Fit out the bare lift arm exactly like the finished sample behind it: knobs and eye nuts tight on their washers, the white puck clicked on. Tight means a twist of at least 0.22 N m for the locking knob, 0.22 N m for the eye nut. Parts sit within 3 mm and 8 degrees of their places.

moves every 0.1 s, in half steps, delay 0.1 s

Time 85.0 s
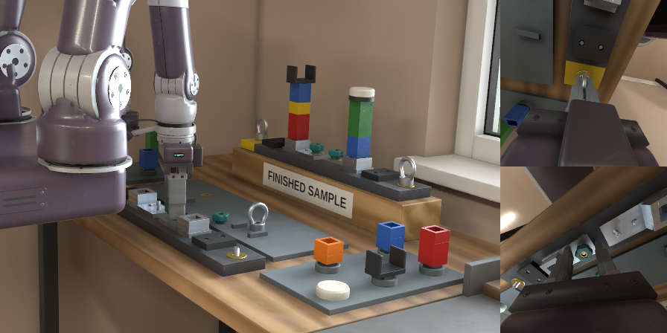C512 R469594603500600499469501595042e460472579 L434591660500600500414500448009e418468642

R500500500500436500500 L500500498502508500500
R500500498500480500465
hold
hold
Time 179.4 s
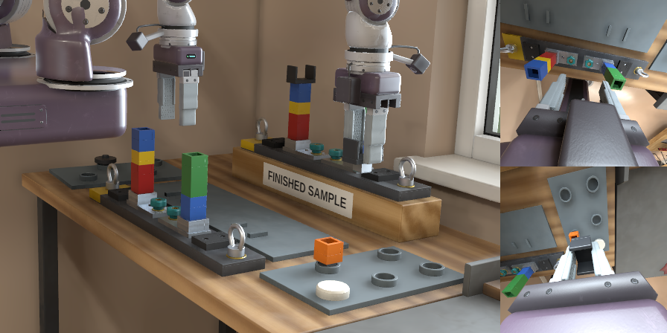C512 R541555554500600499555499417032e495445545 L469553613501600499554499416066e428438613

R406494578 L449500606502502502500
R406496578 L449498606
R404498578 L448498604504502501500
R404498578 L448500604
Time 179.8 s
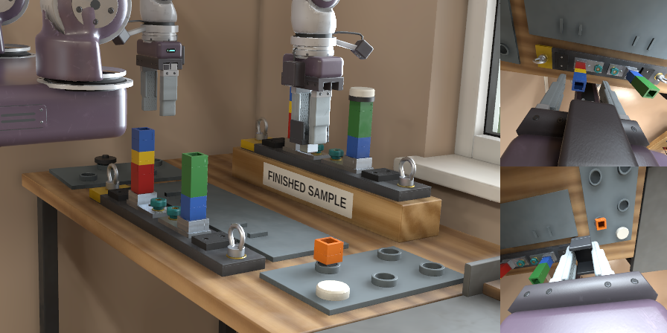C512 R522553571500600498555499417032e484439554 L458553637500600499553499415066e422437624

R406496578 L449500606504502501500
R406498578 L449500606
R406498576 L449500606502502502500
R406498576 L449498606
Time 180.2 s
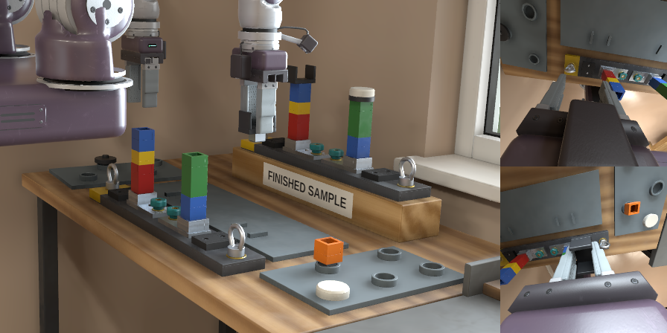C512 R501553588501600498555498417032e473437562 L447553660500600500552500414066e418438635

R406498578 L449498606504502501500
R406498578 L450500604504502501500
R406498578 L451500606502502502500
R406498576502502502500 L448502604502502502500
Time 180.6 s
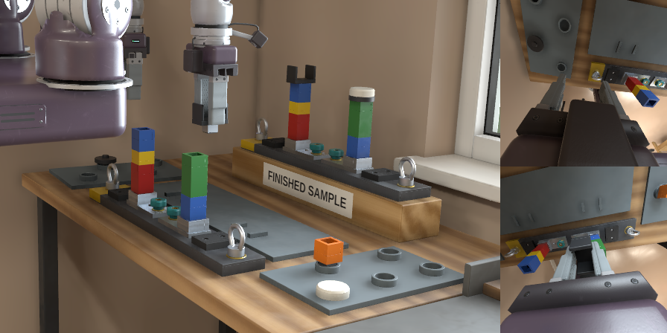C512 R481553605501600498555498417032e463437571 L436553683500600500550500414066e413441648

R408498574 L450512602
R411498571 L453528598504502501500
R426500561 L459556583
R440502547 L469580565
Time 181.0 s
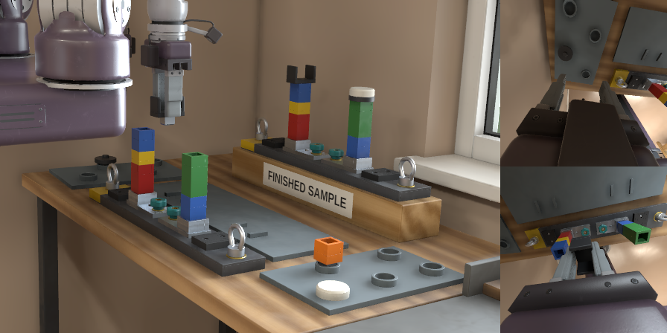C512 R462553622501600498554498416032e453441580 L426556706500600500549500413066e409448662

R458504530 L478594544502502500500
R474504518 L485596524
R487502508 L492586511
L497570505
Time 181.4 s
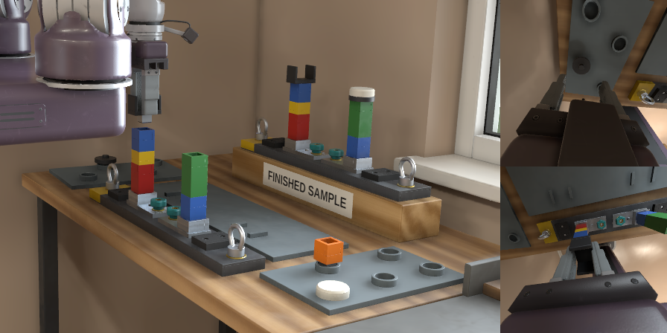C512 R452554630501600499554498416032e448444585 L421576717500600499548499412066e408465675

L498550500
L498530498
L500514498
L499504496
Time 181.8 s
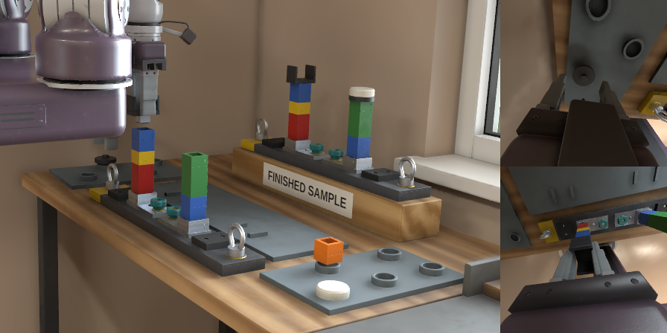C512 R452554631500600499554499416032e448444585 L420588718500600500548500412066e409474679

hold
hold
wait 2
R501498494 L501496494
hold
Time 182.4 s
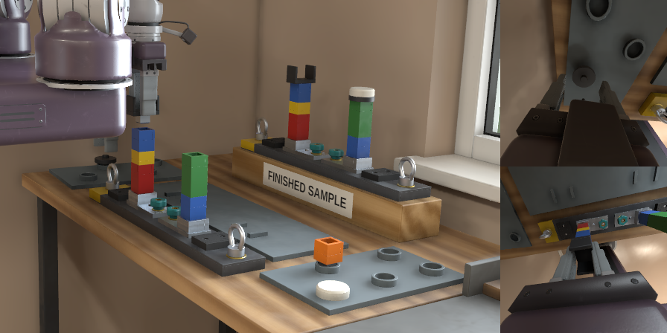C512 R452554631501600499554499416032e448444585 L420589718500600500548500412066e409474679

hold
L500498498
R500496498
hold
R500502498500500502500 L500504498
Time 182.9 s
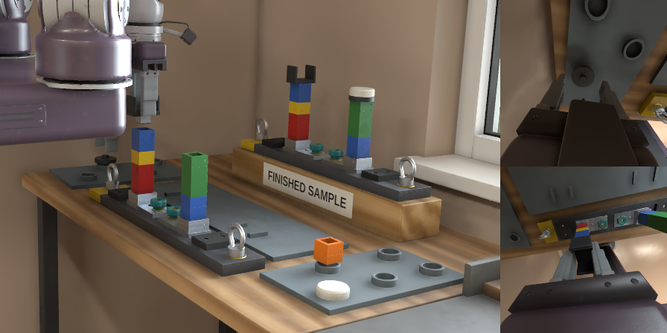C512 R452554630500600499554499416032e448444585 L420589718500600500548500412066e409474679

R499506496499500504500 L500510498
R499508496499500504500 L500516498
R500508498 L498522498
R498508498 L498524498
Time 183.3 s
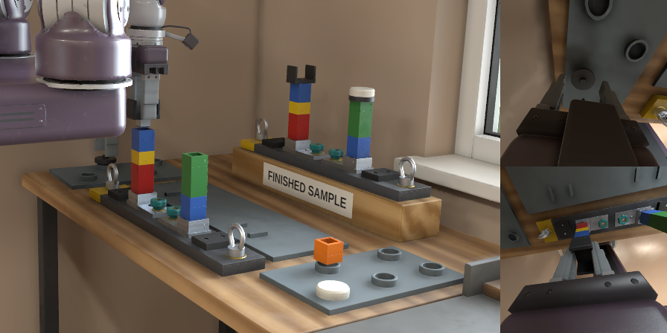C512 R452556630498600498555499416032e449445586 L421592718500600500548500412066e410476679

R497508496 L500522498
R499508496 L499514496
R499508496 L500504498502500500460
R499508496 L500500498502500500460
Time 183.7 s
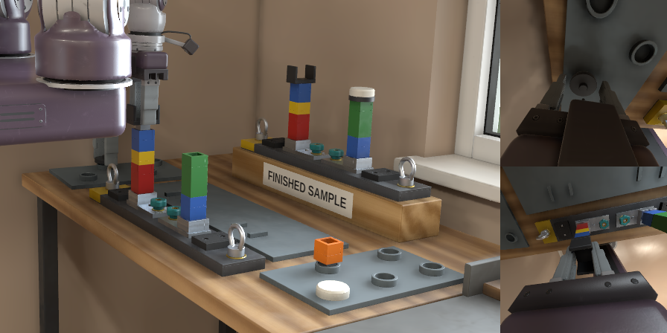C512 R452559630498600498555499416032e449446588 L420597718500600500548500412066e410480681

R499510496 L500498498500498500460
R500506498 L500498498500498500490
R500504498500500500515 L500498498500500500490
R500500498500500500512 L500498498500500500490
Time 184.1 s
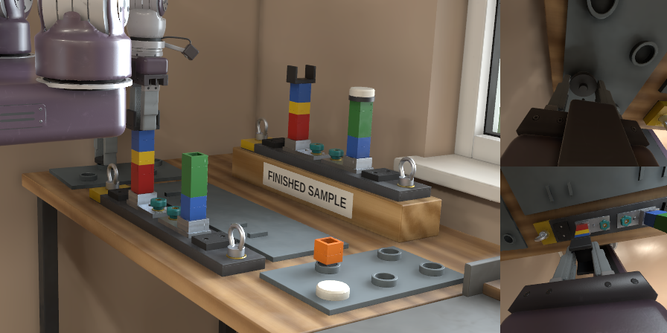C512 R452561630498600498555499416032e449448589 L420597718500600500549500413049e410481681

hold
L500484498
L500468498
L500456498500502500500
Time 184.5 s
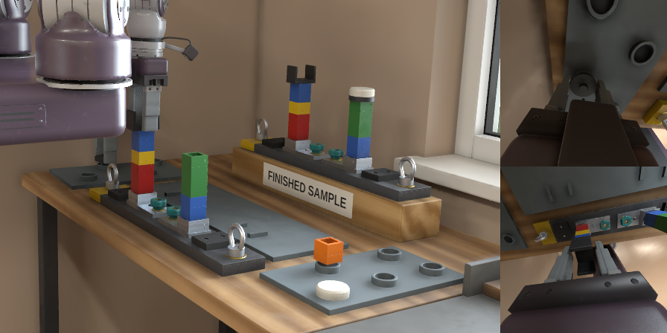C512 R452561630498600498554499416044e449448589 L420595718500600500549500413049e410480681

L499450496
L499464496
hold
hold
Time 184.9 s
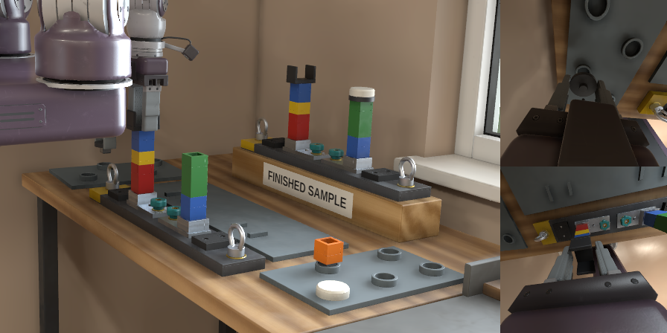C512 R452561630498600498555499416044e449448589 L420587717500600500548500412049e409473678

hold
R499484496 L500480498
R499468496 L502460498
R501456494 L503436492
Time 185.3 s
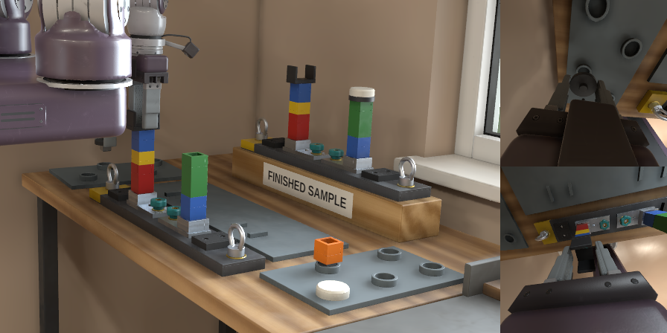C512 R452559630498600498555499416044e449447588 L420585718500600500548500412049e409472678

R506452487502500498520 L508414487
R527460464502502498500 L519400475
R548470439500504500500 L529398461500498500500
R565482418500506500500 L544414441
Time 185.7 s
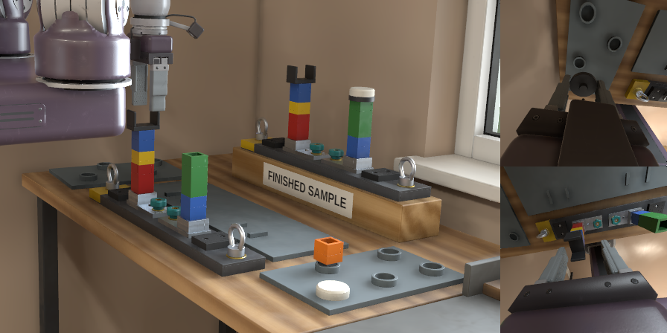C512 R456550625499600499554500416064e450441581 L423566714500600501548501412049e409459671

R572492409500508498500 L558438425
R573496407500508498500 L567464416498498500500
R571498407498506498500 L568484409
R573500407497506496500 L567496405
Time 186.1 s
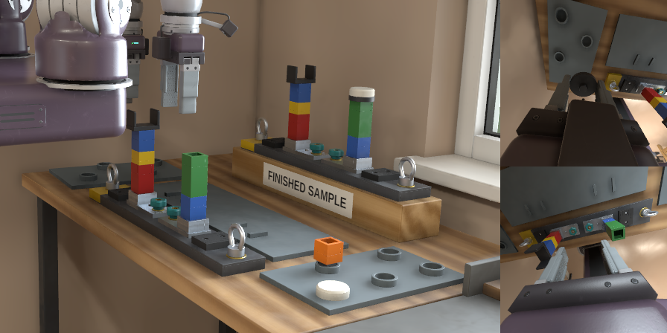C512 R472548606498600500549501413064e456435569 L437555698499600502550502413049e414446657

R573500407497506496500 L565498402
R571500405498506498500 L562496400498498498500
R573500405498508498500 L560498396
R573500405498508498500e535492463 L558498397500498498500
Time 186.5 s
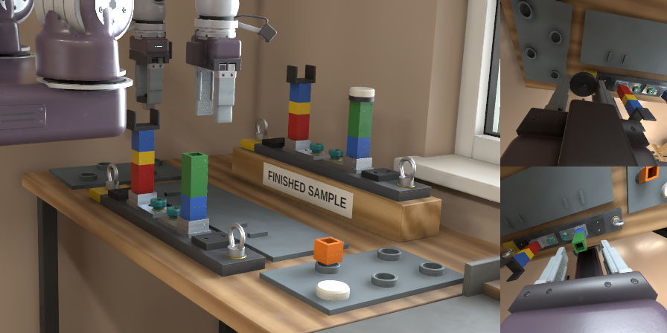C512 R488548586498600500545501411064e463432558 L451555677500600501550501414049e421443646

R573500405498506498500 L554498395
R573500405498506498500 L549498394498498500500
R573500407497508496500 L545498392
R573498407497508496500 L543498389
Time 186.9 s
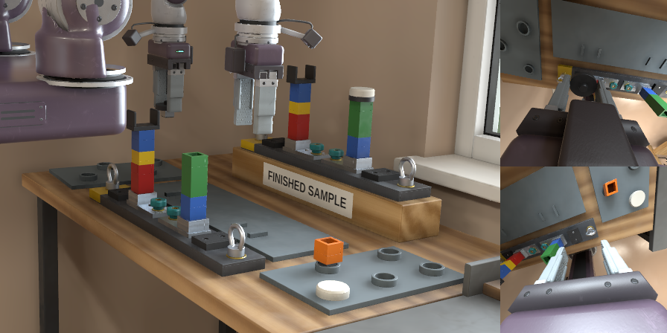C512 R504548566498600501540502408064e471431550 L463555654499600502552502414049e427441635

R571500405496506499500 L539498389498498498500
R573506407496506499500 L534498388
R572516409498506498500 L532498386
R561542418498506498500 L528498387496498499500
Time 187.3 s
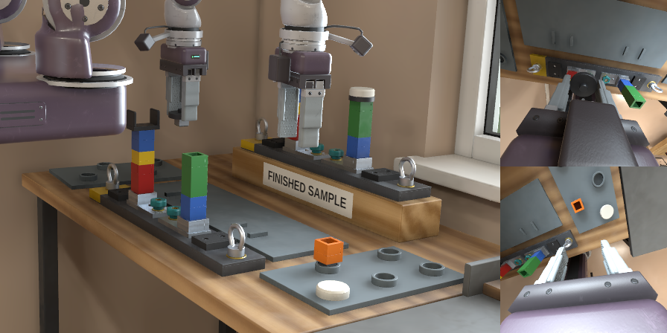C512 R520549546498600501536502407064e480434541 L471555629500600502552502415049e432440622

R551570432497506496500 L524498385
R537592450 L521500390
R525604466498502498500 L517500396498498500500
R515608478498502498500 L513500409
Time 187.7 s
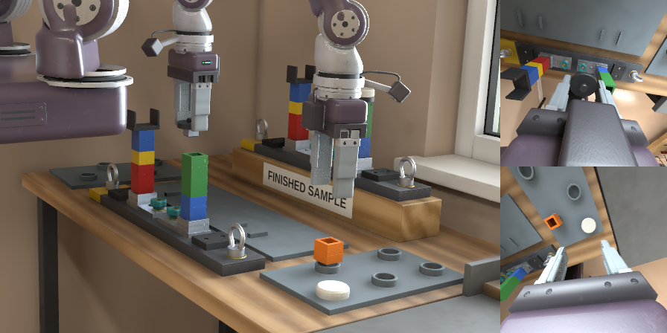C512 R530566533498600501533502405064e495445533 L477555605500600501553501416049e435441610

R508604487 L510502428
R501590494 L507504450
R497572496 L504506471
R498550498 L500502486
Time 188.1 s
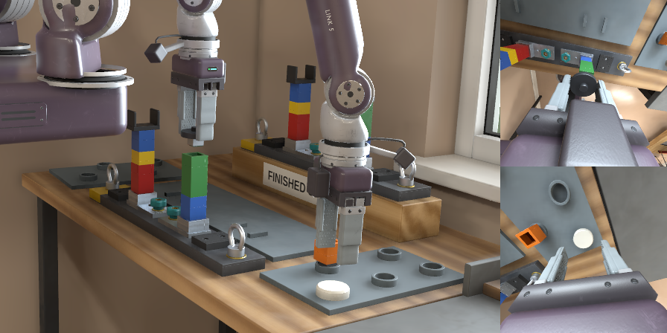C512 R532588530498600500532501405064e508463531 L479556591500600501554501416049e437444601

R498532500
hold
R496502501
hold
